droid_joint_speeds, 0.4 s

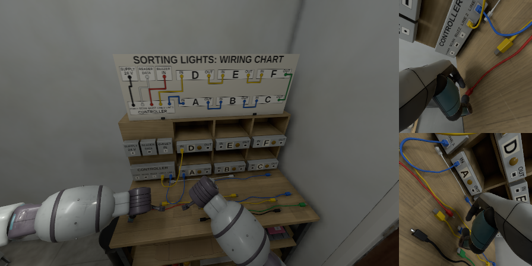R joints 37 15 -40 111 -14 -99 18, 643 -87 54, 6 -47 -88, 99 12 0, 11, tips 24 36 133, 26 81 135, 9 54 93. L joints 76 55 -93 116 23 -95 76, 590 332 18, -14 45 -88, -96 -30 0, 11, tips 24 -36 133, 26 -81 135, 9 -54 93. Torso joints 539. Base. Head 0 29. Camera 158 0 694, 88 0 -48, 0 -100 0

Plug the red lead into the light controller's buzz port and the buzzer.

[0.00, 0.00, 0.00, 0.00, 0.00, 0.00, 0.00, 0.91, 0.000, 0.000, 0.000, 0.000, 0.000, 0.000, 0.000, 0.000, 0.000, -0.04, -0.02, -0.01, -0.04, -0.03, 0.03, 0.01, 0.91, 0.000, 0.000, 0.000, 0.000, 0.000, 0.000, 0.000, 0.000, 0.000, 0.000, 0.000, 0.000, 0.000, 0.00, 0.00]
